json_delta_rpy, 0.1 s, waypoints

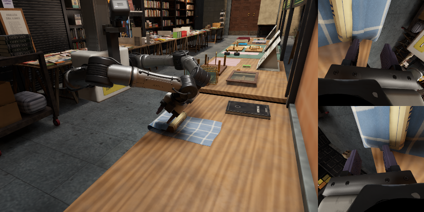R 537 -171 79, -57 -4 -82, 82 5 -57, 50. L 527 -12 80, -57 -3 -82, -82 -6 57, 50. Camera 949 -854 472, -50 77 -40, 85 53 -3

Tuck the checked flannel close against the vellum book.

{"right": {"position": {"x": -8.3, "y": 2.0, "z": -2.0}, "rotation": {"roll": 0.5, "pitch": -7.9, "yaw": 0.0}}, "left": {"position": {"x": -8.5, "y": -5.3, "z": -2.0}, "rotation": {"roll": 0.3, "pitch": -8.2, "yaw": -0.1}}}
